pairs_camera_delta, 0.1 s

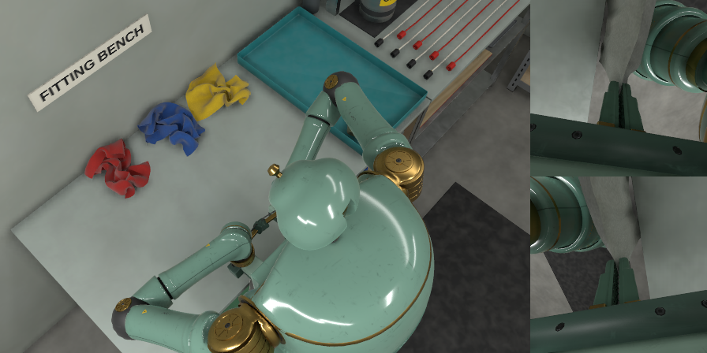R 69 171 1562, 5 64 76, -72 -51 48, 4. L -36 265 1505, 17 53 83, 71 51 -48, 3. Base. Camera 2330, 1 -49 -87

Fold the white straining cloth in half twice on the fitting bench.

R: position x=+1 y=+0 z=+0 grip=+1 | L: position x=+0 y=+0 z=+0 rotation rx=+0.0 ry=+0.0 rz=+0.1 grip=+3 | base forward=+0 left=+0 turn_left=+0.0
